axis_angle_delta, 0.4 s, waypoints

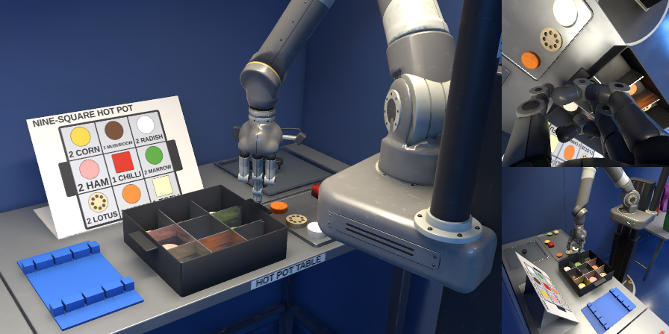R 500 -103 135, 1 0 -100, -51 86 -1, 60, tips 0 -71 182, 30 -26 118, 0 12 190, -30 -26 118. Base. Camera -329 878 725, 61 -70 -38, -75 -67 3

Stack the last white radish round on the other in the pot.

position: -6.6 -6.4 -1.6; rotation: -0.17 0.64 -0.75 1.0; gripper: 6.5; thumb: 0.0 -0.5 -0.2; index: 0.1 0.0 0.0; middle: 0.0 0.4 0.1; ring: 0.0 0.0 0.0
